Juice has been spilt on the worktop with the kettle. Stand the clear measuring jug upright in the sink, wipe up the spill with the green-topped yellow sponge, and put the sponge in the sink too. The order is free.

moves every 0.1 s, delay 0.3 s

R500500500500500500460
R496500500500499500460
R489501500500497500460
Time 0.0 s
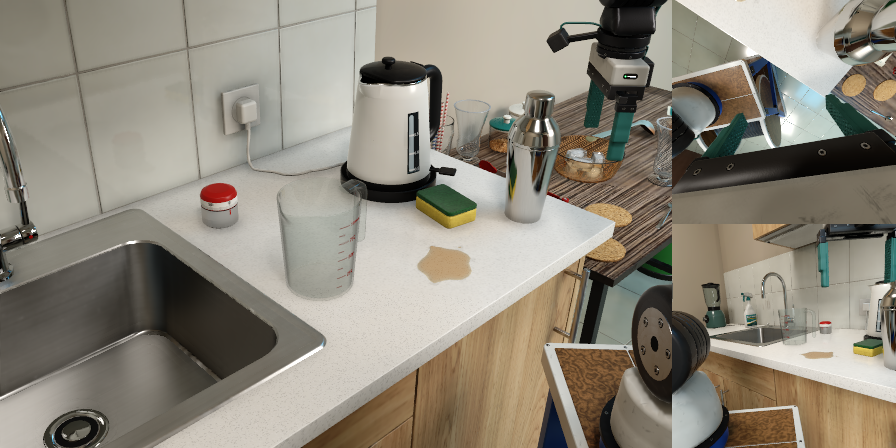C530 R597607498500600500504500600110

R477502499500493500500
R463503498500489500465
R452503498500486500500
R447504499500484500500
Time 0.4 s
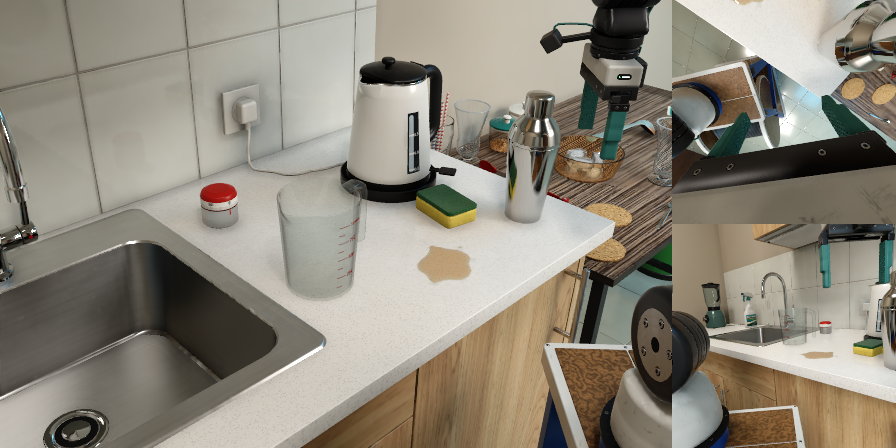C530 R593607498500600500500500600085

R445504499500483501500
R444504498500483501500
R444504498500484501500
R444504498500484501500
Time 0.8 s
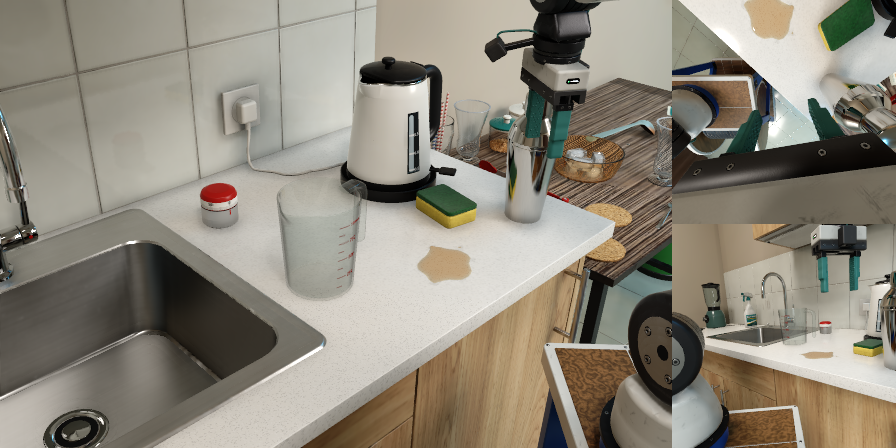C530 R572609498501600500478500598065

R444504498500483501500
R444505498500483501500
R444505499499483501500
R444504499499484501500
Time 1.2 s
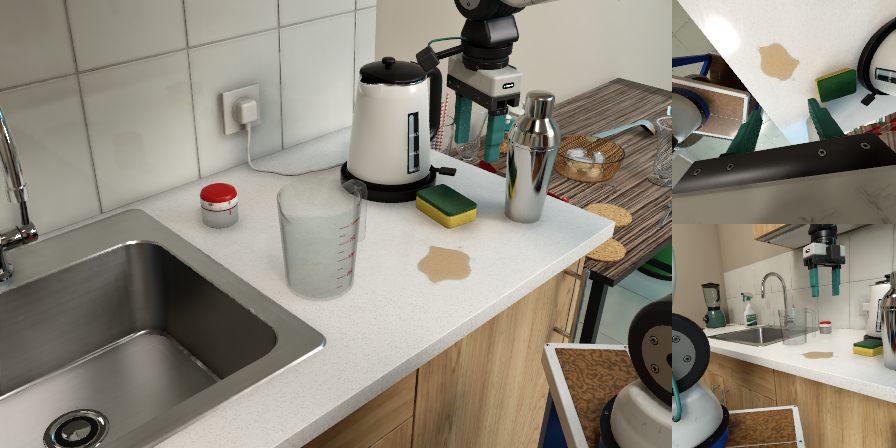C530 R547610497501600500455500589065

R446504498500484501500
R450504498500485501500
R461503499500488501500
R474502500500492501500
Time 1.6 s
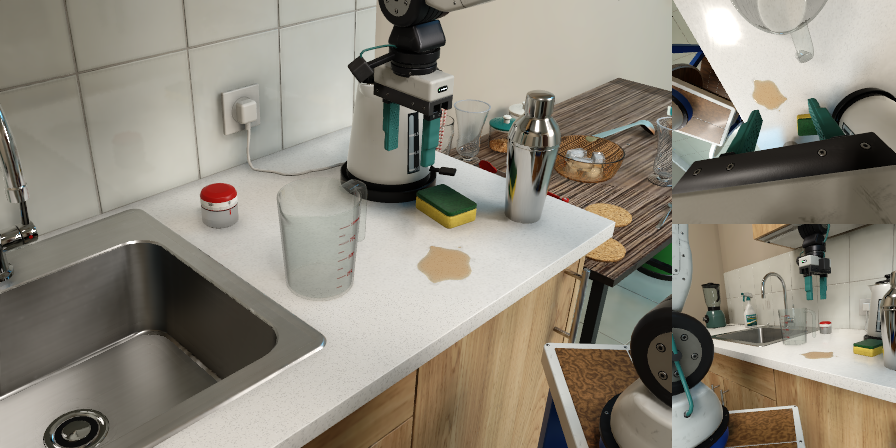C530 R523612496501600500434501575065

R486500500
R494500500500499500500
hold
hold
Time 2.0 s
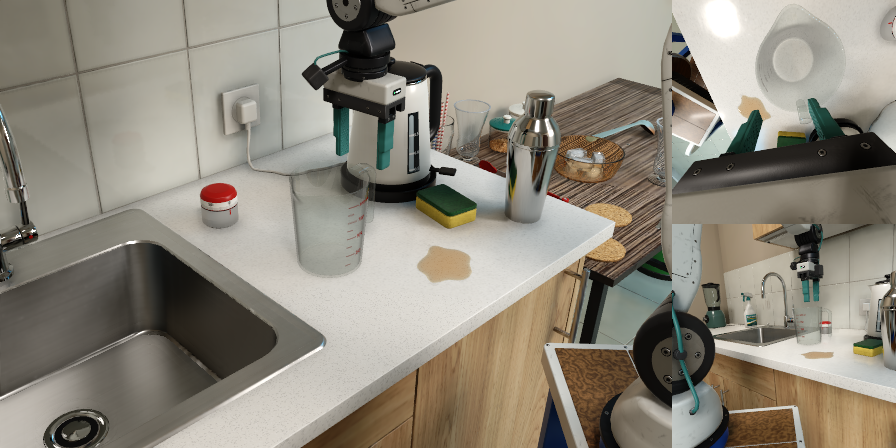C530 R508614495500600500423500564065

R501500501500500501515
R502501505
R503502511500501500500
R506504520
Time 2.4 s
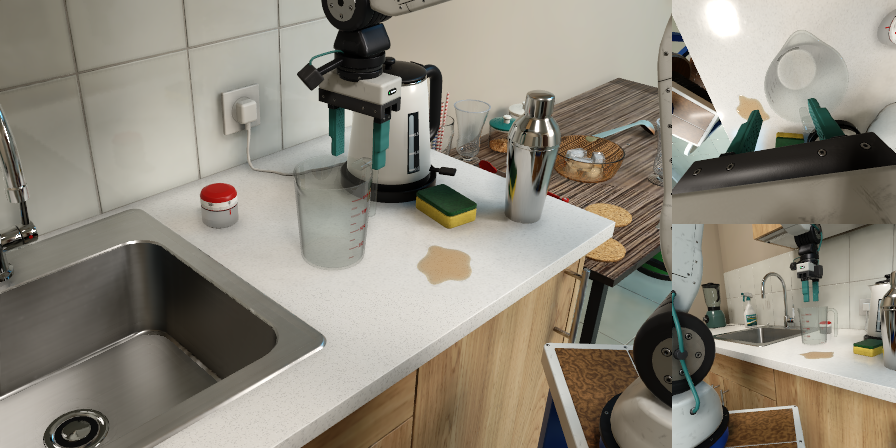C530 R507613495500600500423500564065

R509505529500501500500
R510509533500502500500
R509515532500502500500
R507524524
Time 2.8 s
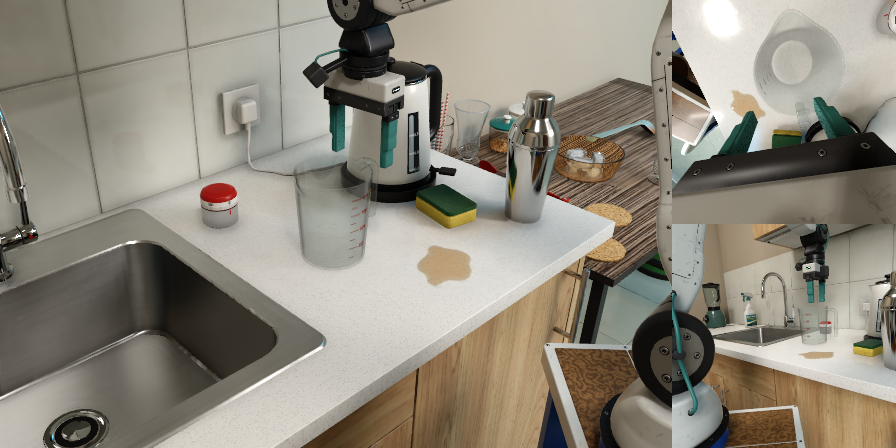C530 R510615502500600500423500564080

R504532514
R502535505
R501533501
R500525500
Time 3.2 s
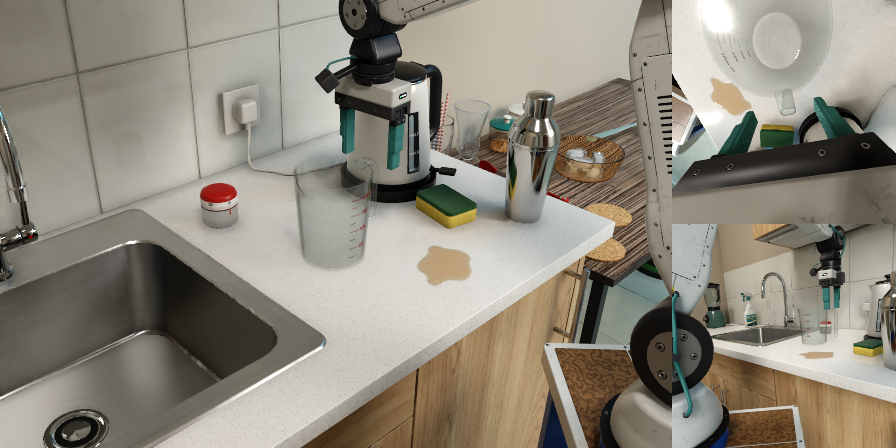C530 R513623514500600499425500566080

R500514500
R500506499
R500502500
hold
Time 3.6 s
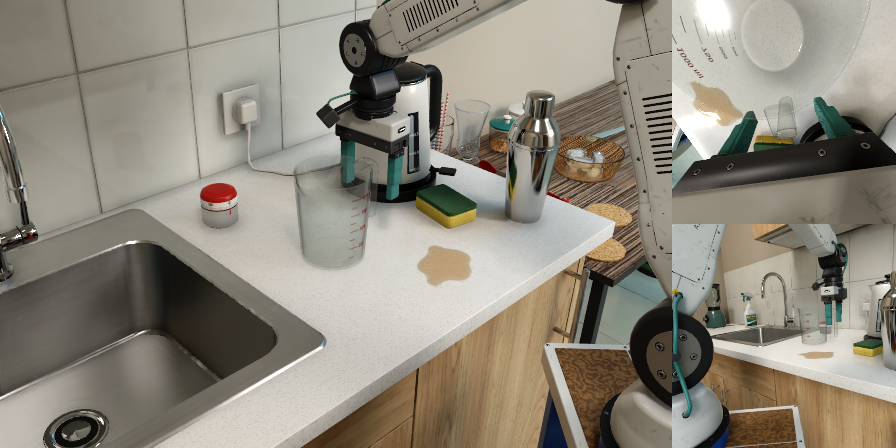C530 R513636515500600500425500566080

hold
R500499500500500500460
R500499500500500500460
R500500500500500500460
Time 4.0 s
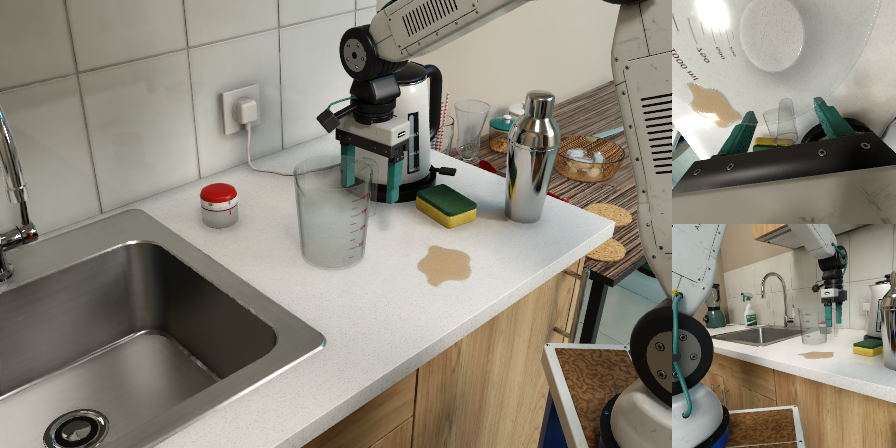C530 R513637515500600500425500566080

R500500500500500500460
R500500499500500500460
R500500499500500500467
R500500500
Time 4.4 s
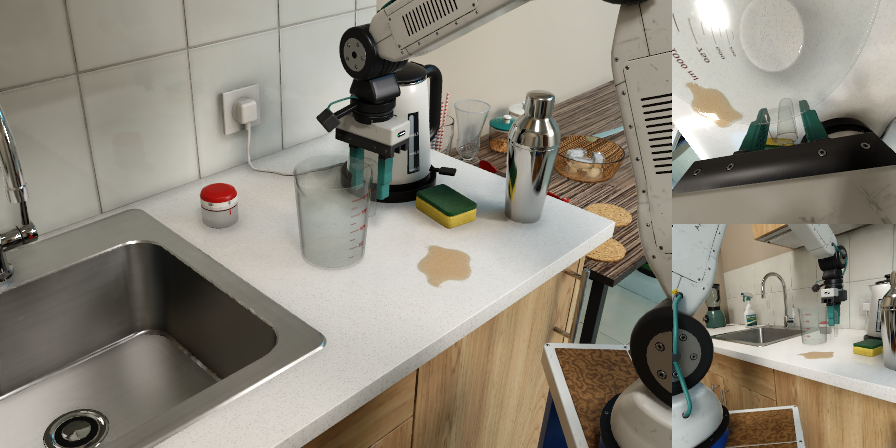C530 R513637515500600500425500566042

hold
R500499500
R500495500
R499488499
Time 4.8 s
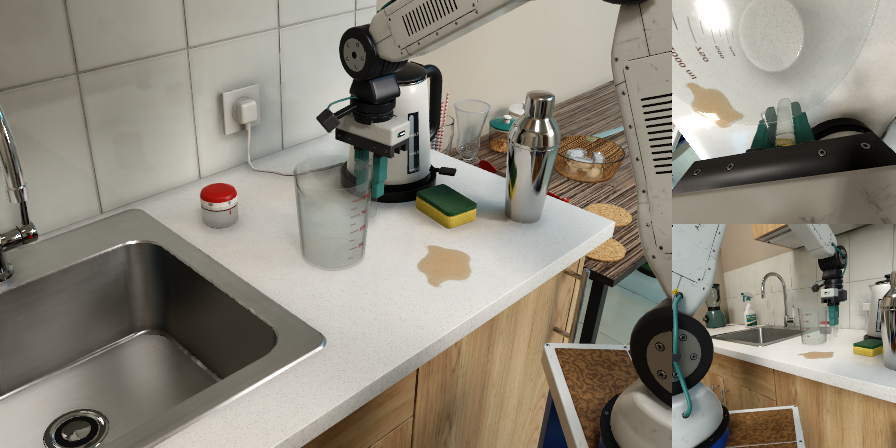C530 R513637515500600500425500566022

R496480498
R494475496
R493478495
R494486496
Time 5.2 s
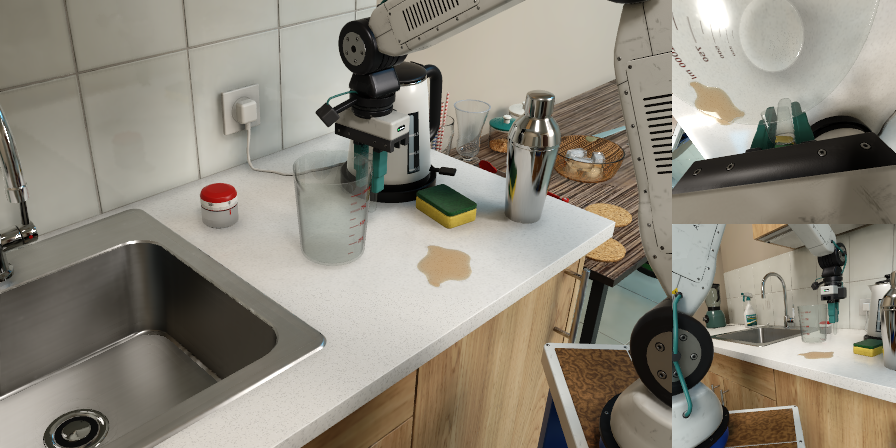C530 R513633515500600500425500566022

R497494498
hold
hold
hold
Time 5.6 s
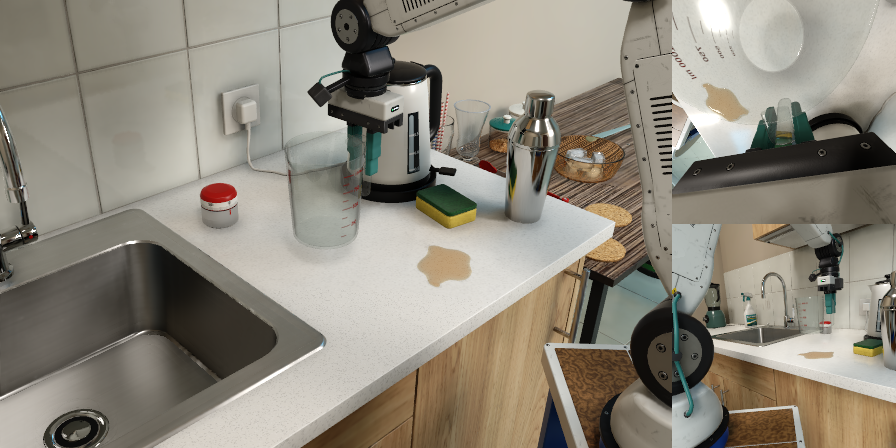C530 R510626513500600500425500566022

R494500496500501500500
R487500492500503500500
R477500485500505501500
R468499479499507501500
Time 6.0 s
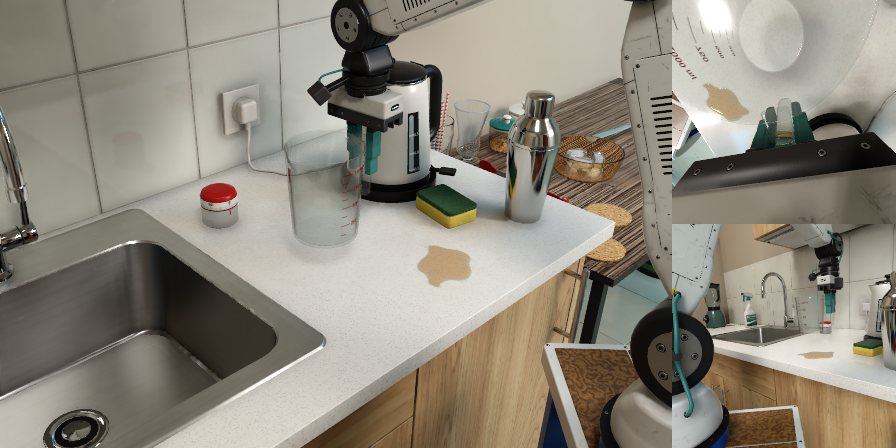C530 R510626513500600500425500566022

R461499473499510500500
R457499471499512500500
R456498470500513501500
R456498470500514501500
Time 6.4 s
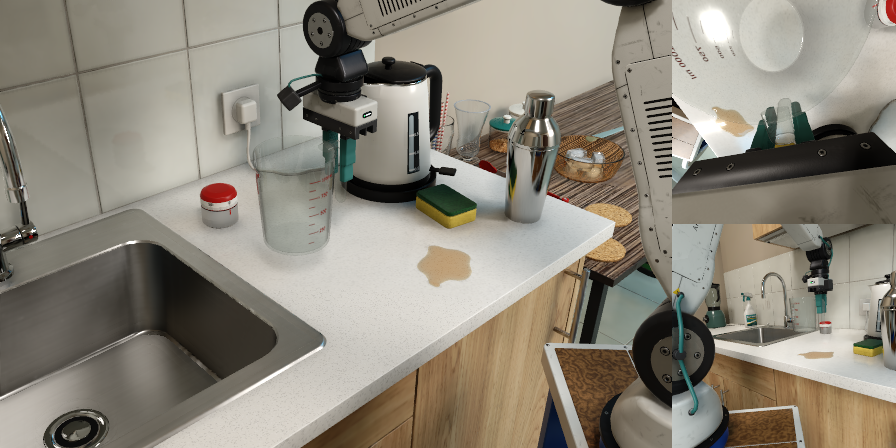C530 R498626505500600500431500573022

R456499469499514501500
R456501470499515501500
R456505471499516501500
R456510472499516501500
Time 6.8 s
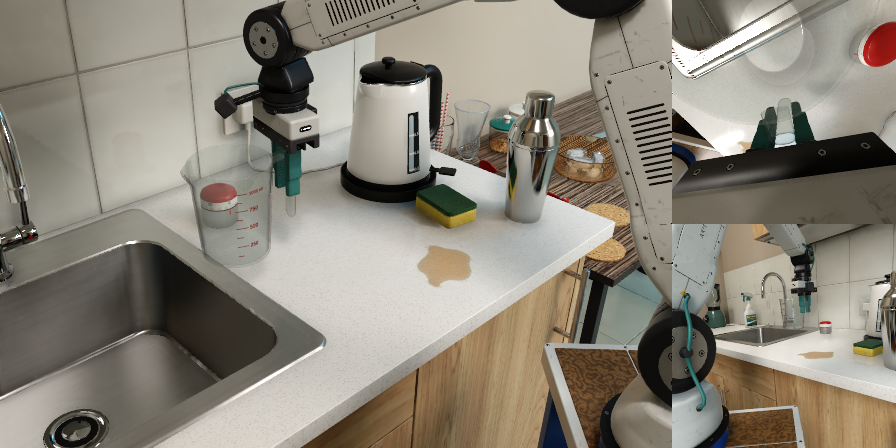C530 R479625492501600500448500585022

R457517473500516501500
R459522474500516501500
R462528477499515500500
R465532480499515501500
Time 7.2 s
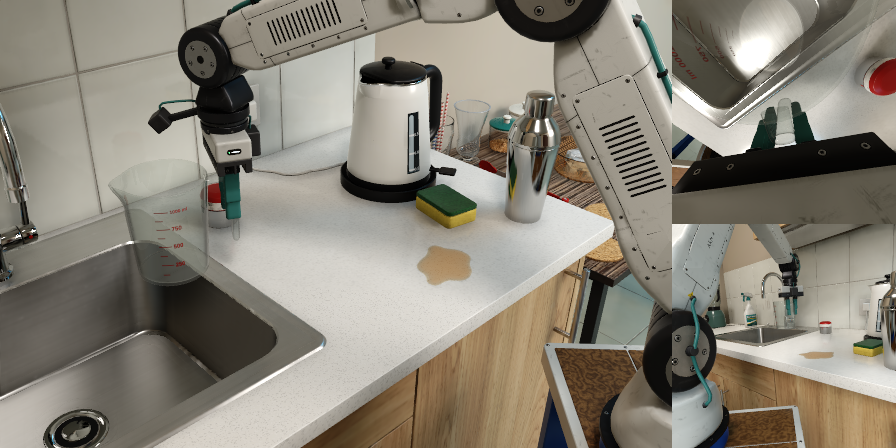C530 R459629480500600500470500596022

R470539483500515501500
R475543485500514501500
R481548489500513501500
R486549493500512501500
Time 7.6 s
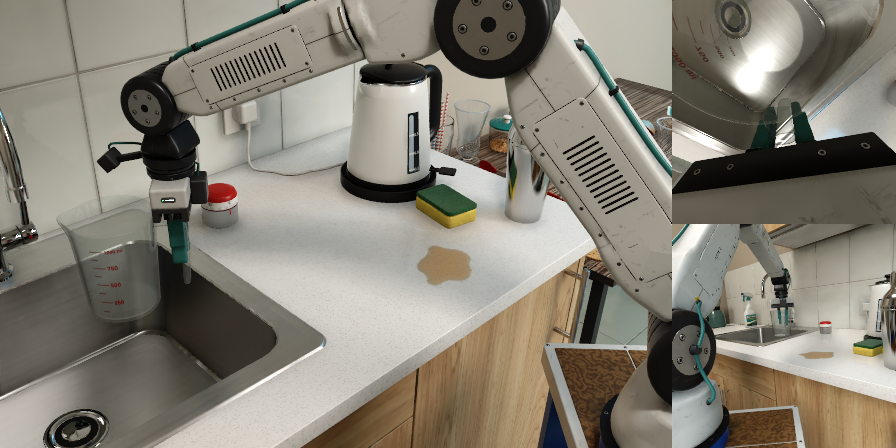C530 R443642470500600500494500600022

R491548495500510501500
R495545497500508501500
R498536498500505501500
R499526499
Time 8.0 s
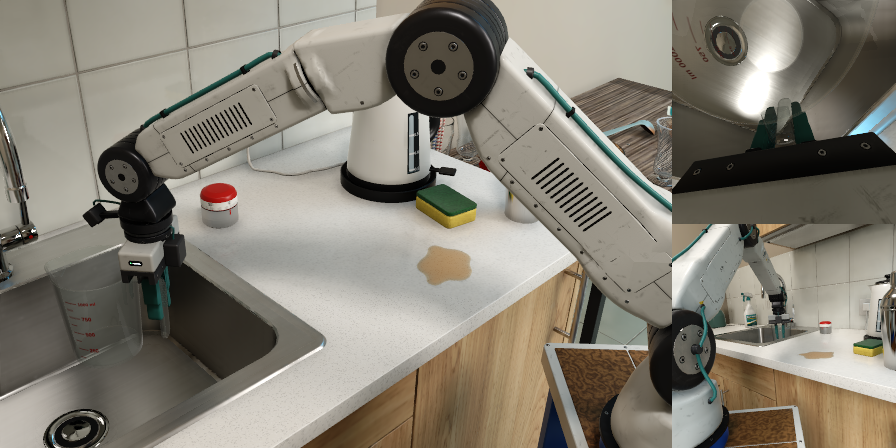C530 R435663466501600500514500599022

R500516500
R500512501
hold
hold
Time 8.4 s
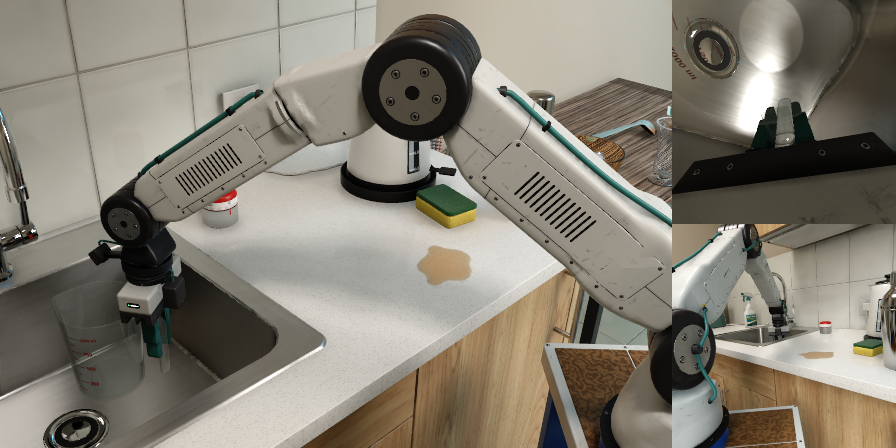C530 R434677465500600500520500598022

R501503499500500499533
hold
hold
R501503500
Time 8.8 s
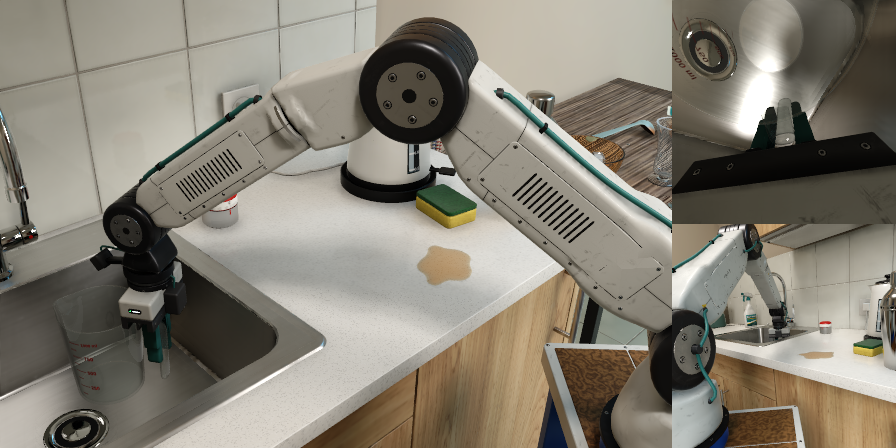C530 R434679465499600500520500598022

hold
hold
hold
hold
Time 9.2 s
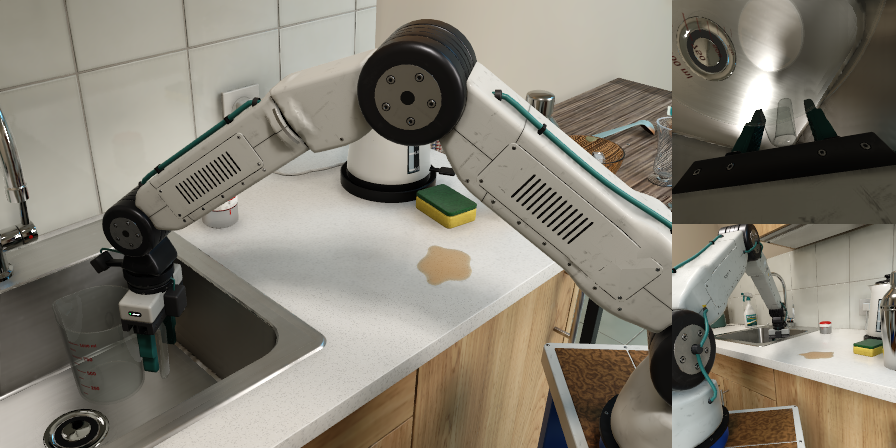C530 R434680465500600500520500598055

R500493500500500500532
R500485500
R501472500
R503461499
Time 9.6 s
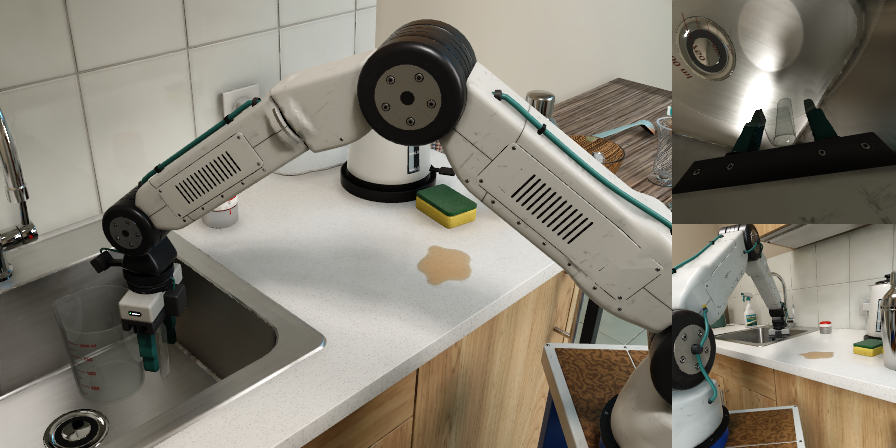C530 R434680465500600500520500598055

R506452499500501500500
R510450498500502500500
R517452497500504500500
R526458495500505499500
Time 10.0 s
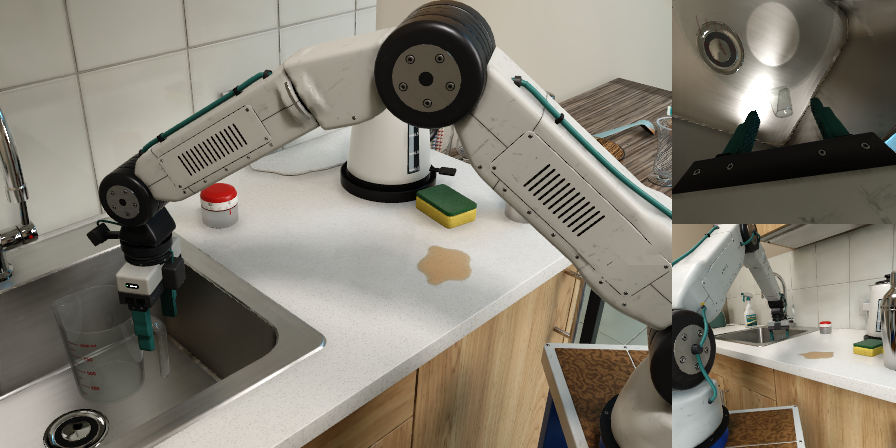C530 R435666465500600500520500598086

R537469495500506499500
R546481496500508500500
R550492501500508500500
R552498506500508499500
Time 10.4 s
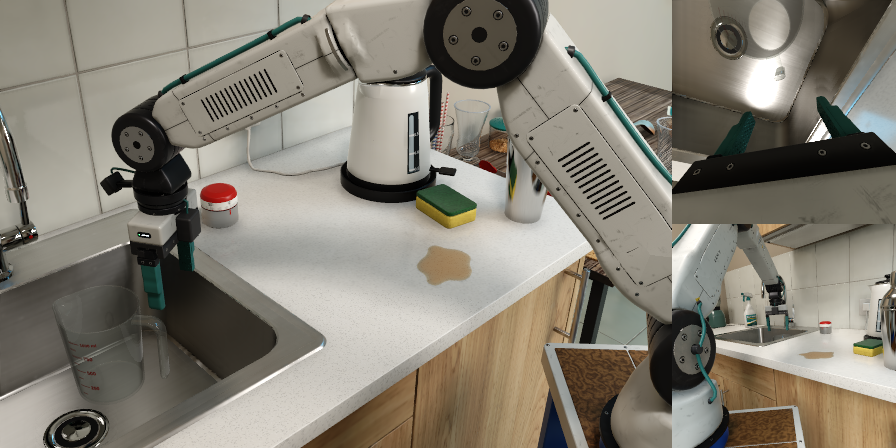C530 R444647463500600500526500597087

R551500514500509499500
R549500520500510500500
R547501526500510500500
R544499529500510499500
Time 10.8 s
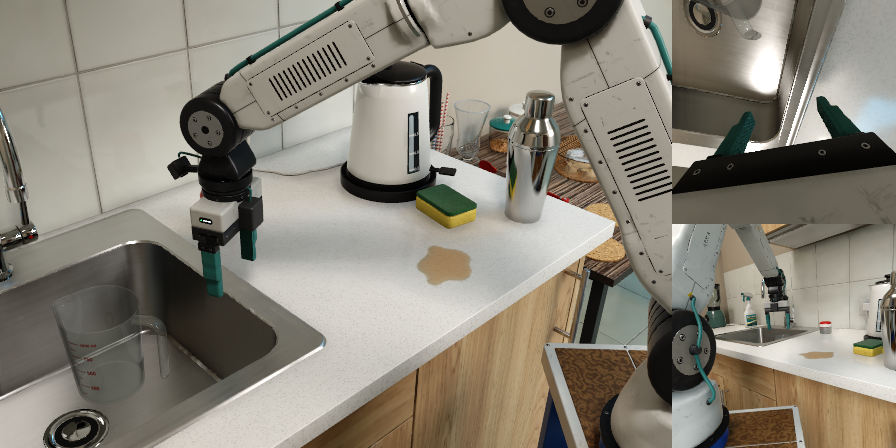C530 R466643464500600500538500592087

R541498533500510499500
R539497536500511500500
R538497538500511499500
R537496538500510499500
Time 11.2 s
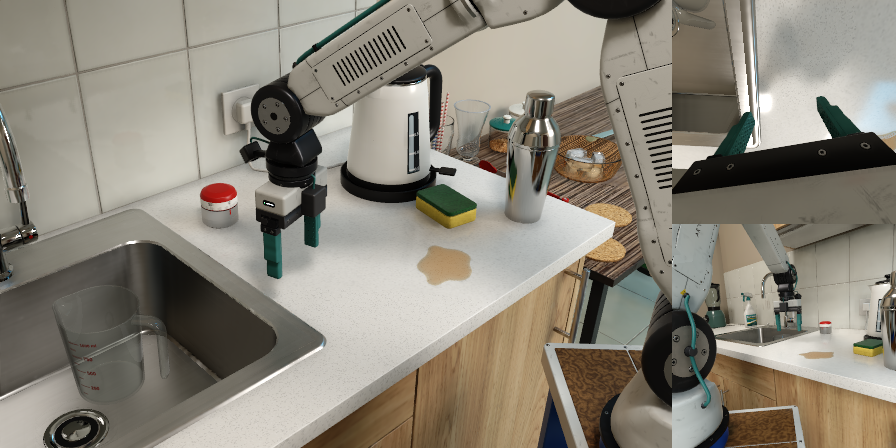C530 R487643476500600500552500585087

R537496538500510500500
R537495539501510500500
R537495539501510499500
R537496539500509499500
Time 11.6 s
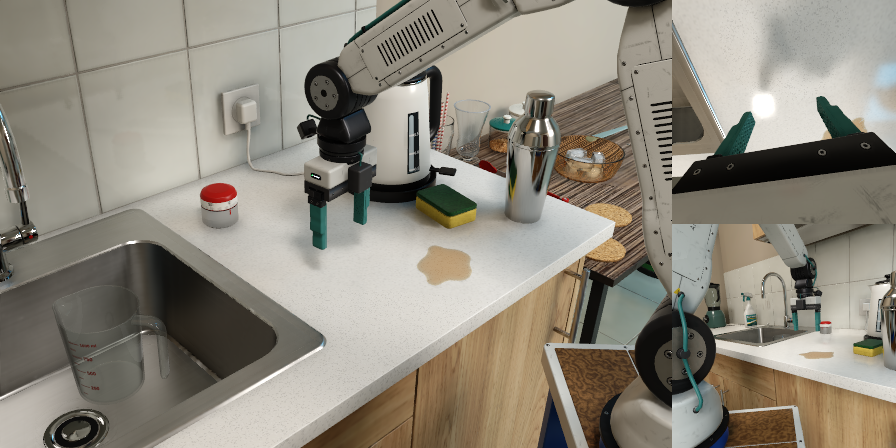C530 R501642490500600500563500577087

R537496538500509500500
R538497537501509500500
R539497535501508499500
R540498534500507499500
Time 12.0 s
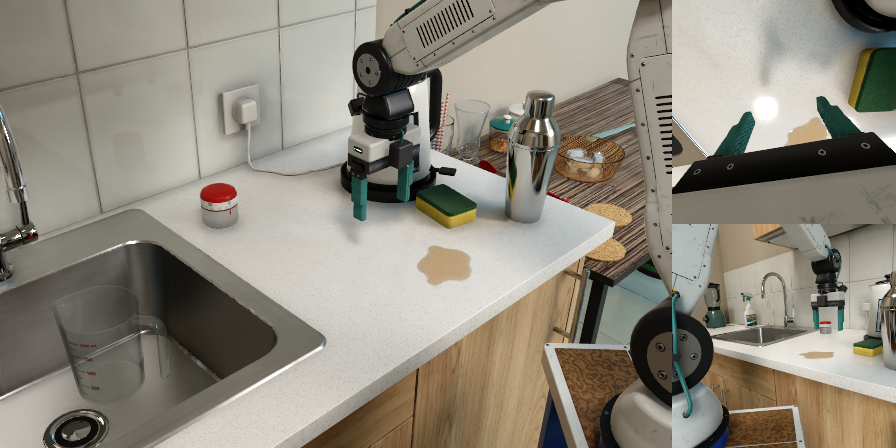C530 R520640510500600499575501566087

R539498531500506499500
R535499526500505499500
R525500518501503500500
R516500511
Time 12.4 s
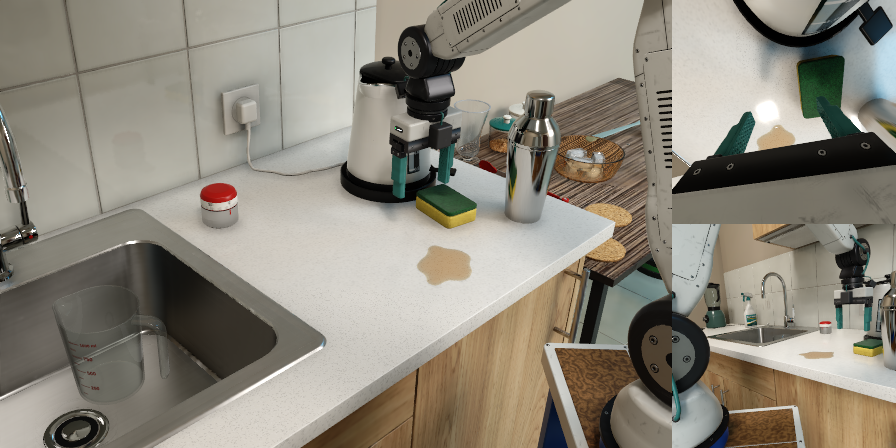C530 R537639525500600499583501556087

R508500504
hold
hold
hold
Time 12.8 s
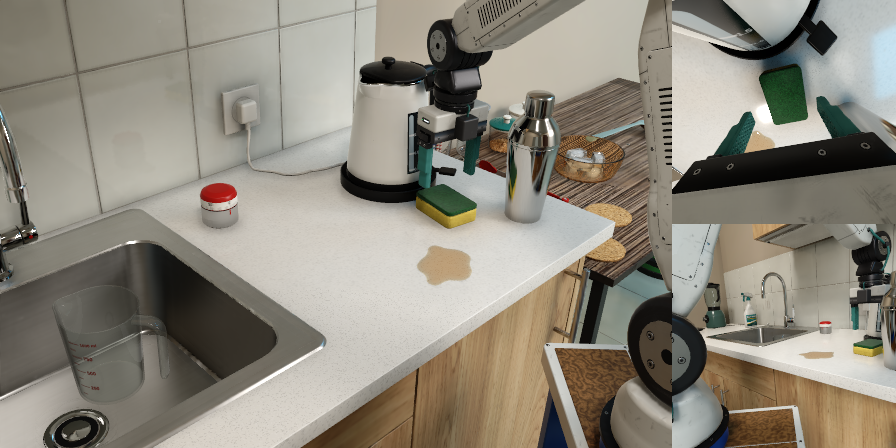C530 R547639532500600500585500553087

R500506500
R500513500
R500523500
R500529499
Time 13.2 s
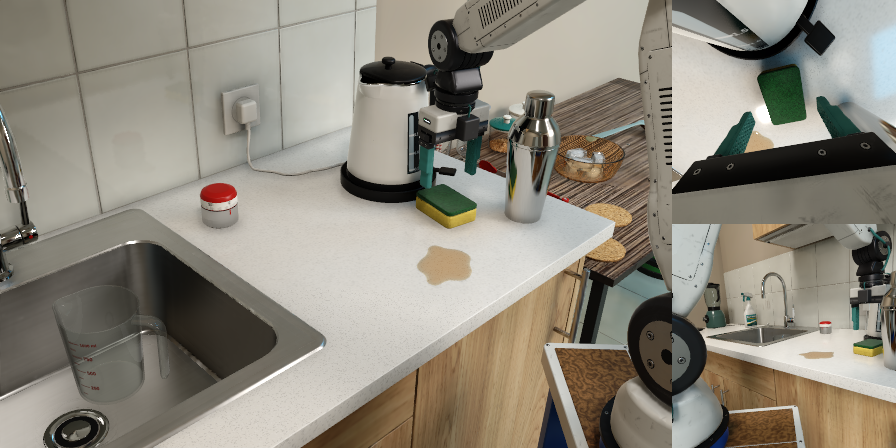C530 R547639532500600500585500553087

R500527499
R500517500500500500500
R500508500
hold
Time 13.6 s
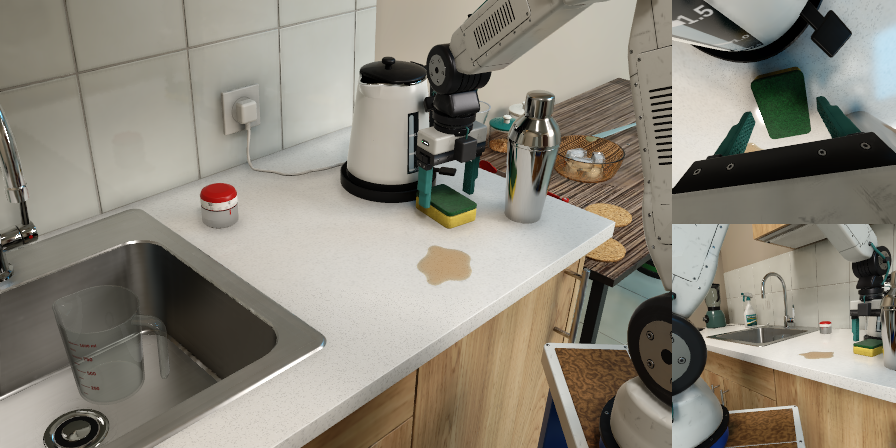C530 R547648531500600500585500553087

hold
hold
R500500500500500500465
hold
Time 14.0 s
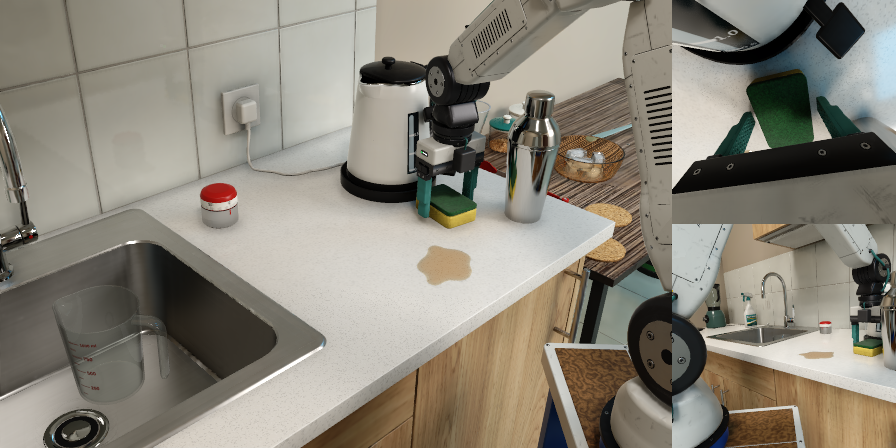C530 R547653531500600500585500553087

hold
hold
hold
hold
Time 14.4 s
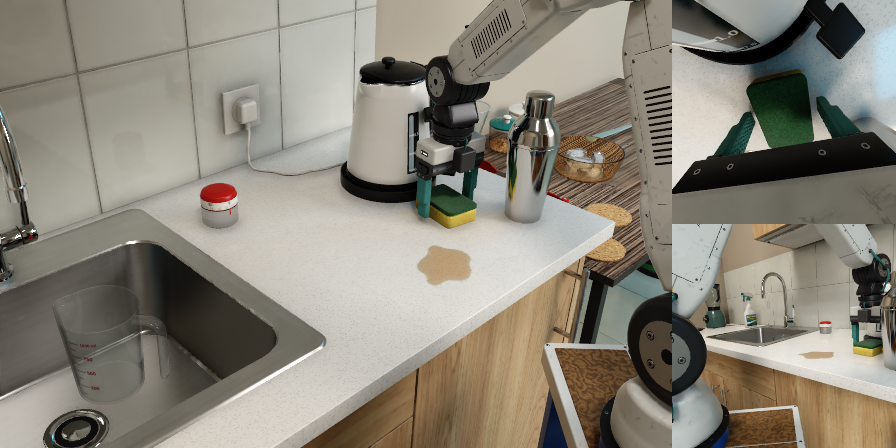C530 R547653531500600500585500553087

R500498500
R500494499
R500488497
R499481494
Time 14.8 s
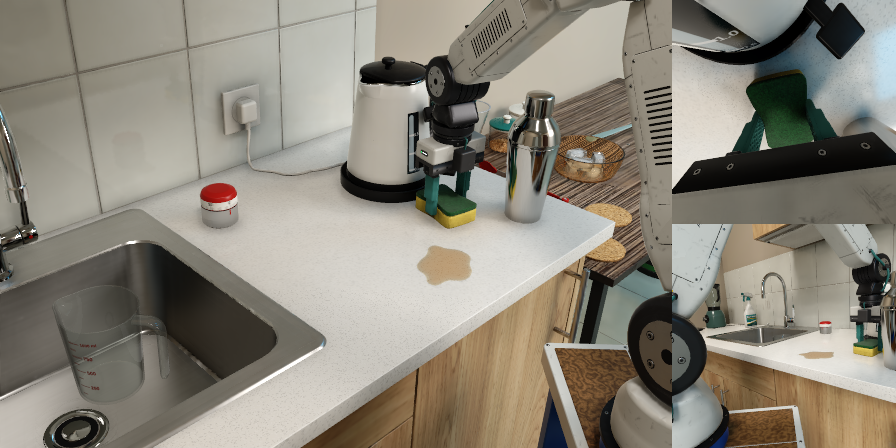C530 R547653531500600500585500553054

R499481492
R499487492
R499494494
hold
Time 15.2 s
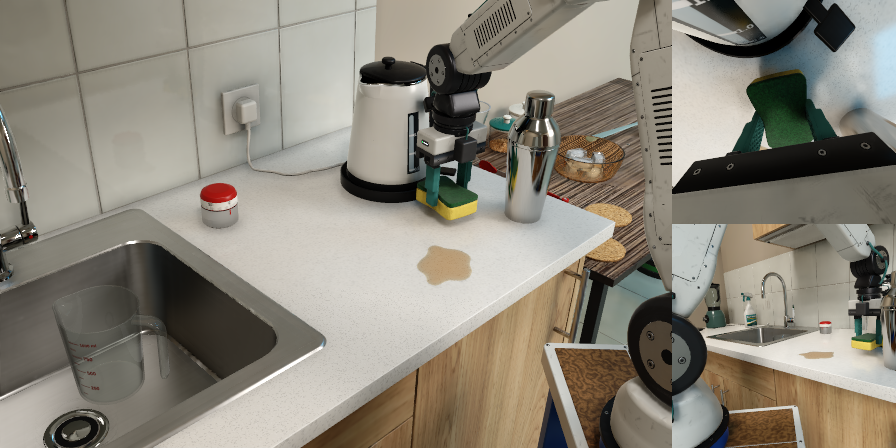C530 R547646530500600500585500553054

hold
hold
R497500495500501500500
R492501487500503500500
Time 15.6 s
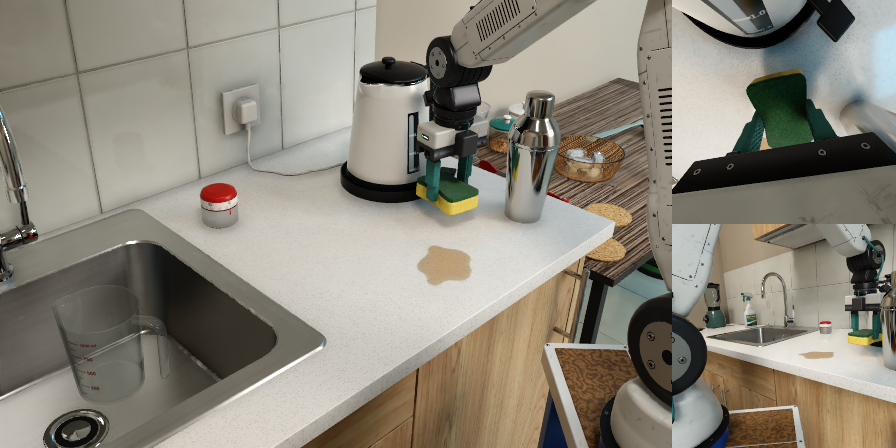C530 R547644528500600500585500553054

R484501476500506500500
R477502467500508500500
R473503459500509500500
R471503456500510500500
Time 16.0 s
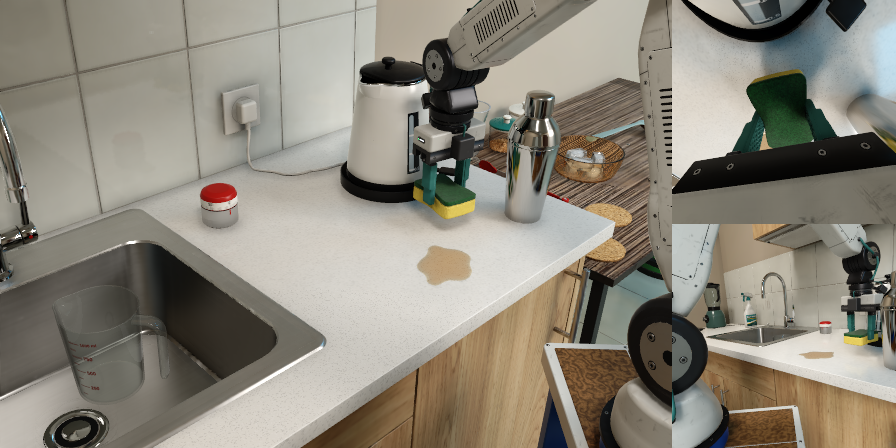C530 R544644524500600500586500550054

R471503456500510500500
R473506459499509501500
R482511468499506501500
R493516479500504500500
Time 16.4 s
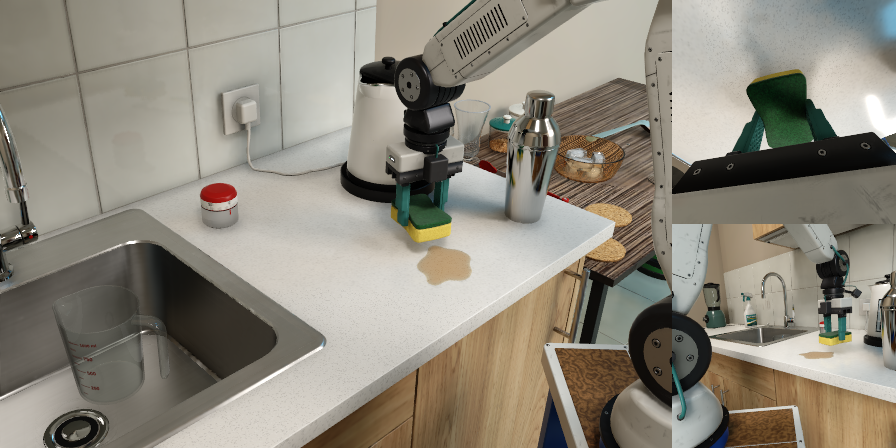C530 R532646506501600501593499537054

R505516493
R516514502
R526508508
R534503510
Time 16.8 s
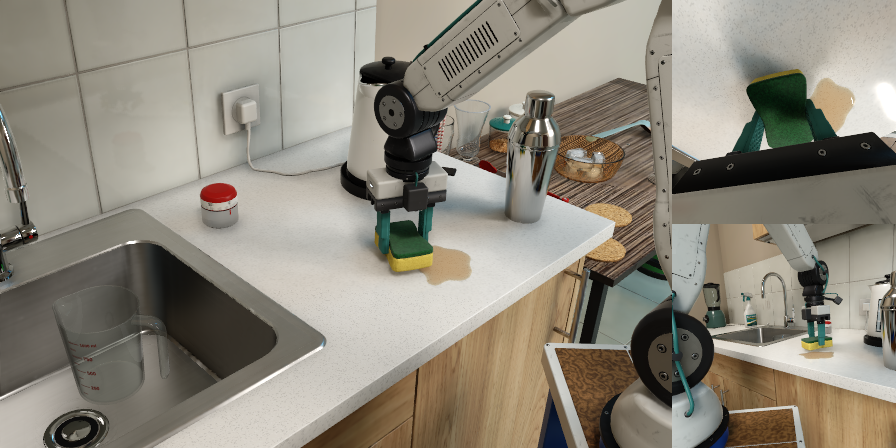C530 R526650494501600501596499529054

R538501511
R538501511
R535502506
R531501498
